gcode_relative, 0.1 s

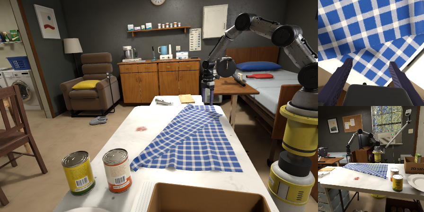R 337 -375 53, 0 -1 -100, 52 -86 0, 67. Camera 476 694 419, 16 -93 -34, -99 -14 -6

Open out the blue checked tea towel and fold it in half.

G91 G1 X-9.1 Y13.4 Z0.6 A-0.2 B-0.1 C-3.9 S62.6
